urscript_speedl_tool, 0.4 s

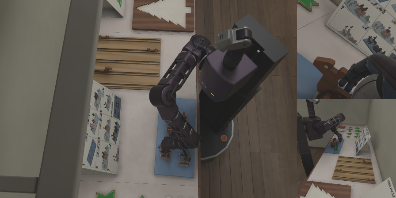R 95 1419 287, -3 100 -7, -99 -3 13, 19, tips 12 24 105, 20 56 106, 6 55 105, -8 34 55, -19 34 47. Base. Camera 1485, 0 93 37, 100 0 0

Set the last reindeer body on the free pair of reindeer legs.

speedl(in_tool([-0.031, 0.033, -0.086, 0.02, 0.00, -0.13]), a=5)
rq_move(194)
set_thumb([0.000, 0.000, 0.000])
set_index([0.000, 0.000, 0.000])
set_middle([0.000, 0.000, 0.000])
set_ring([0.000, 0.000, 0.000])
set_little([0.001, -0.001, 0.004])
set_base([0.000, 0.000, 0.000])
